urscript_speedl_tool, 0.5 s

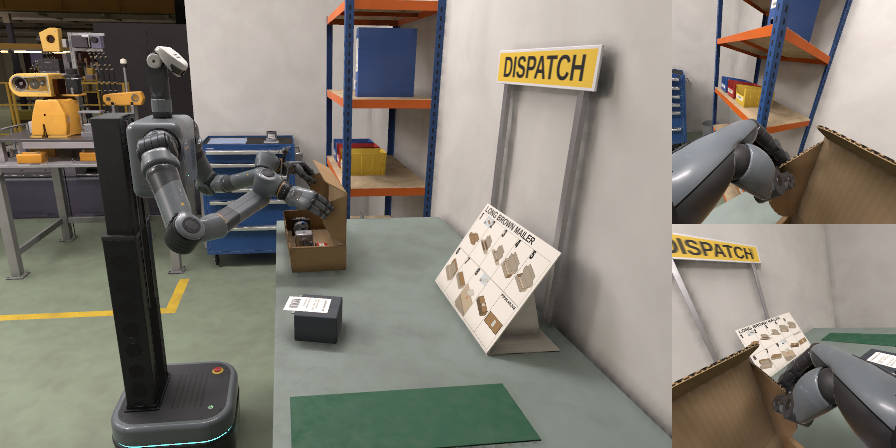R -25 453 1522, 72 60 34, 52 -15 -84, 0, tips 18 38 123, 24 57 125, 6 51 124, -13 50 120. L -88 453 1948, 78 61 -13, -27 14 -95, 0, tips 17 -37 123, 24 -54 125, 6 -52 123, -13 -48 119. Base. Camera 1522, 0 31 95, 100 -1 0

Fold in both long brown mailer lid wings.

speedl(in_tool([-0.079, -0.051, -0.018, -0.10, 0.16, -0.08]), a=5) # right
rq_move(255) # right
set_thumb([-0.002, -0.002, 0.001]) # right
set_index([0.000, 0.000, 0.000]) # right
set_middle([0.000, 0.002, 0.001]) # right
set_ring([0.000, 0.000, 0.000]) # right
speedl(in_tool([-0.076, 0.065, -0.018, 0.16, 0.14, 0.03]), a=5) # left
rq_move(255) # left
set_thumb([0.000, 0.000, 0.000]) # left
set_index([0.000, -0.002, 0.002]) # left
set_middle([0.000, 0.000, 0.000]) # left
set_ring([0.001, -0.003, 0.000]) # left
set_base([0.000, 0.000, 0.000])
